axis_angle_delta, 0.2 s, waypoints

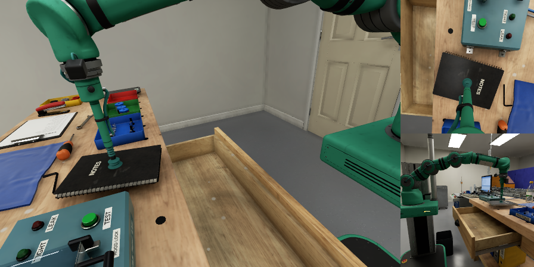R 271 712 916, 0 0 -100, -26 96 0, 0. Camera -184 621 1173, 87 -24 -43, -31 -95 -10

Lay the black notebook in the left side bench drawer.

position: -0.1 -0.1 3.7; rotation: -0.68 0.71 -0.15 0.1
